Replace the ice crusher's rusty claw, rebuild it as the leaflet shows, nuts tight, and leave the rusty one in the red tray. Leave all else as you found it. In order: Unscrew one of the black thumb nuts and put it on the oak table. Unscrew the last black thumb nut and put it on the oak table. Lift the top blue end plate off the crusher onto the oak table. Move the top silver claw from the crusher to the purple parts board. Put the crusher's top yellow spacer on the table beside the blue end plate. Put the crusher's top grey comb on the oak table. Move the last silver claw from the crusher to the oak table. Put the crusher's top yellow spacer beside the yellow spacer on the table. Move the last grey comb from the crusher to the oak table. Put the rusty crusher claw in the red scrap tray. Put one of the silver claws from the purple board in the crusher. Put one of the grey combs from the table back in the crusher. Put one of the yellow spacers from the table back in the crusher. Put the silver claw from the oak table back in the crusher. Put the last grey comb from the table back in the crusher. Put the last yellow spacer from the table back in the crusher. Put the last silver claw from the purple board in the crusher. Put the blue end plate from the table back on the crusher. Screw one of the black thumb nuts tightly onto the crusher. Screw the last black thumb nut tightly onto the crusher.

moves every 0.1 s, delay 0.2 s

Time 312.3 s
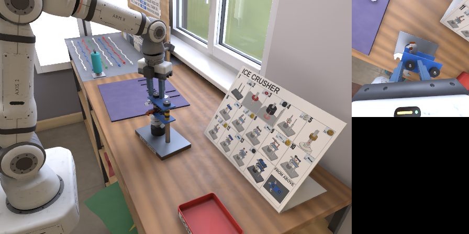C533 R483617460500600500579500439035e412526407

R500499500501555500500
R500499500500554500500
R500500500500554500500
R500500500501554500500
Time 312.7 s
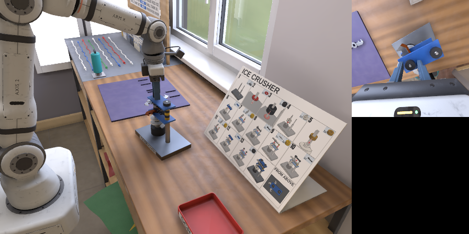C533 R483617460500600500509500400035e412526407

R500500500501554500500
R500500500501555501500
R500500500500555501500
R500500500500554500500
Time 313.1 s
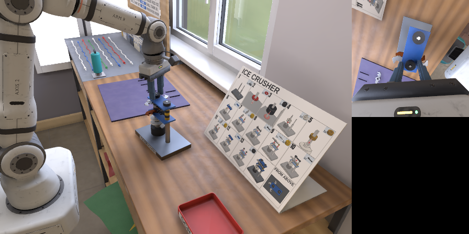C533 R483617460500600500434500425035e412526407

R499500500500554500500
R499499500501555500500
R500499500501555500500
R500500500500554500500
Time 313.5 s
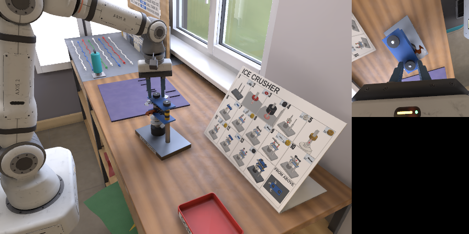C533 R483617460500600500400500498035e412526407

R500500500500542500500
R500500500500520500500
R500500499500505500500
hold
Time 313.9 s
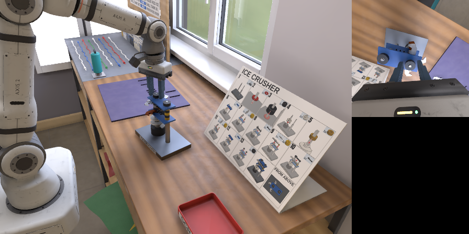C533 R483617460500600500421500561035e412526407

R500500500500500500465
hold
hold
hold
